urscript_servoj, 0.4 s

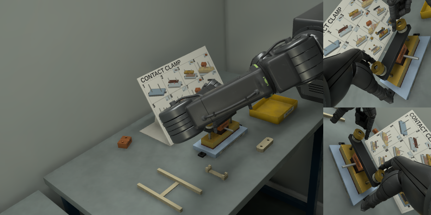R joints 52 46 -85 122 25 -60 56, 429 -80 127, 0 0 -100, 87 49 0, 58, tips 13 -8 104, 13 89 104, 5 36 62, -8 34 55, -18 33 50. L joints 58 45 -91 118 28 -56 57, 446 79 126, 0 0 -100, -86 51 0, 56, tips 12 8 104, 12 -86 105, 5 -37 62, -8 -34 56, -18 -33 50. Torso joints 872. Base. Camera -259 972 832, 64 -60 -48, -72 -68 -11
servoj([0.9036, 0.8109, -1.4867, 2.1216, 0.4410, -1.0497, 0.9769]) # right
rq_move(71) # right
set_thumb([0.013, -0.008, 0.104]) # right
set_index([0.013, 0.089, 0.104]) # right
set_middle([0.005, 0.036, 0.062]) # right
set_ring([-0.008, 0.034, 0.055]) # right
set_little([-0.018, 0.033, 0.050]) # right
servoj([1.0202, 0.7930, -1.5886, 2.0583, 0.4949, -0.9775, 0.9921]) # left
rq_move(77) # left
set_thumb([0.012, 0.008, 0.104]) # left
set_index([0.012, -0.086, 0.105]) # left
set_middle([0.005, -0.037, 0.062]) # left
set_ring([-0.008, -0.034, 0.056]) # left
set_little([-0.018, -0.033, 0.050]) # left
set_torso([0.872])
set_base([0.000, 0.000, 0.0000])

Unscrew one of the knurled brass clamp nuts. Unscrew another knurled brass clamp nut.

servoj([0.8616, 0.9034, -1.4904, 2.2145, 0.3976, -1.0436, 0.9939]) # right
rq_move(78) # right
set_thumb([0.013, -0.007, 0.104]) # right
set_index([0.012, 0.085, 0.105]) # right
set_little([-0.018, 0.033, 0.049]) # right
servoj([1.0119, 0.8499, -1.5896, 2.0903, 0.4898, -0.9558, 0.9808]) # left
rq_move(78) # left
set_thumb([0.013, 0.007, 0.104]) # left
set_little([-0.017, -0.033, 0.050]) # left
set_base([0.000, 0.000, -0.0001])
